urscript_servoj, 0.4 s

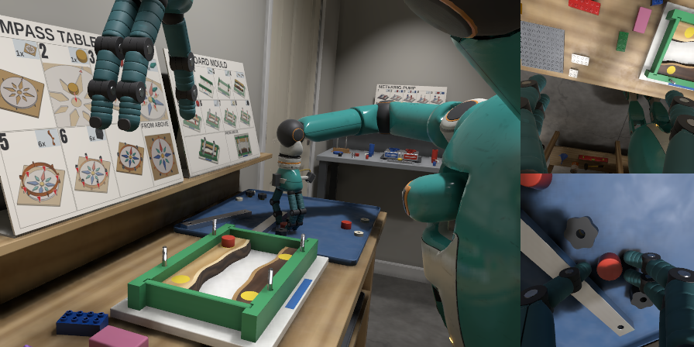R joints 65 84 -57 108 88 -81 -95, 436 -361 885, 0 -1 -100, -71 70 -1, 36, tips 0 -27 145, 12 26 146, -12 26 147. L joints 115 79 -66 83 -72 115 -54, 470 337 1199, 0 0 -100, 0 -100 0, 126, tips 0 75 145, 12 -74 147, -12 -74 147. Torso joints 461. Base. Camera 298 702 1218, 19 -96 -19, -98 -20 5
servoj([1.1416, 1.4639, -0.9987, 1.8875, 1.5401, -1.4161, -1.6602]) # right
rq_move(183) # right
set_thumb([0.000, -0.027, 0.145]) # right
set_index([0.012, 0.026, 0.146]) # right
set_middle([-0.012, 0.026, 0.147]) # right
servoj([2.0001, 1.3764, -1.1591, 1.4530, -1.2497, 2.0102, -0.9475]) # left
rq_move(0) # left
set_thumb([0.000, 0.075, 0.145]) # left
set_index([0.012, -0.074, 0.147]) # left
set_middle([-0.012, -0.074, 0.147]) # left
set_torso([0.461])
set_base([0.000, 0.000, 0.0000])

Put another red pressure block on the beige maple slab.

servoj([1.1394, 1.4636, -0.9992, 1.8873, 1.5385, -1.4131, -1.6609]) # right
rq_move(198) # right
set_thumb([0.000, -0.023, 0.145]) # right
set_index([0.012, 0.021, 0.146]) # right
set_middle([-0.012, 0.021, 0.147]) # right
